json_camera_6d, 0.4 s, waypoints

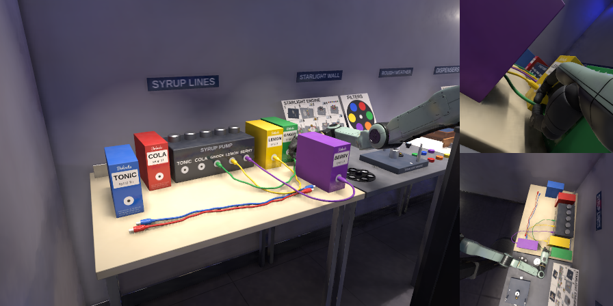R 299 28 1361, -60 79 12, -73 -48 -49, 0, tips 21 46 129, 25 66 132, 8 54 75, -13 52 67. Base. Camera 1364, -1 -94 -33
{"arm": {"position": [0.299, 0.028, 1.361], "rotation": [0.330, 0.385, -0.862, -0.729, -0.476, -0.492], "gripper": 0.000, "thumb": [0.021, 0.046, 0.129], "index": [0.025, 0.066, 0.132], "middle": [0.008, 0.054, 0.075], "ring": [-0.013, 0.052, 0.067]}, "base": [0.000, 0.000, 0.000]}

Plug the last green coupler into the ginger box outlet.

{"arm": {"position": [0.299, 0.027, 1.364], "rotation": [0.331, 0.387, -0.861, -0.729, -0.474, -0.493], "gripper": 0.000, "thumb": [0.025, 0.067, 0.117], "index": [0.029, 0.045, 0.118], "middle": [0.008, 0.054, 0.075], "ring": [-0.013, 0.052, 0.067]}, "base": [0.000, 0.000, 0.000]}
